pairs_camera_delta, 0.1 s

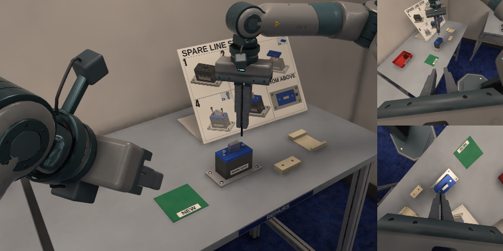R 138 -8 896, 5 87 50, -93 -14 35, 4. L -63 74 498, 33 29 90, 91 16 -39, 24. Base. Camera 586, -5 -87 -49

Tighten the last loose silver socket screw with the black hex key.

R: position x=-35 y=+7 z=-19 rotation rx=-1.6 ry=-25.6 rz=-14.6 grip=-4 | L: position x=-1 y=+1 z=+0 rotation rx=+0.0 ry=+0.1 rz=-0.1 | base forward=+0 left=+0 turn_left=+0.0
